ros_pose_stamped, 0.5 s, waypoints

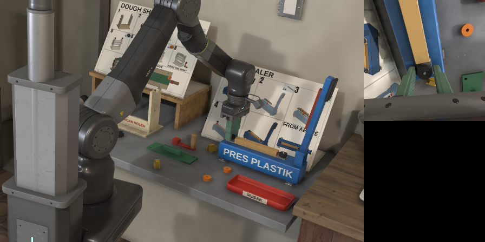R 571 -290 83, 0 0 -100, -94 34 0, 32. Base. Camera -1113 -569 866, 88 24 -40, 30 -95 10
pose: {position: {x: 0.5707, y: -0.2899, z: 0.0832}, orientation: {x: -0.573, y: 0.820, z: 0.002, w: 0.001}}
gripper: {position: 0.0317}
base: {forward: 0.0000, left: 0.0000, turn_left: 0.000}

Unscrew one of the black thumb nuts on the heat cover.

pose: {position: {x: 0.5705, y: -0.2897, z: 0.0840}, orientation: {x: -0.362, y: 0.932, z: -0.001, w: -0.001}}
gripper: {position: 0.0127}
base: {forward: 0.0001, left: 0.0001, turn_left: 0.000}
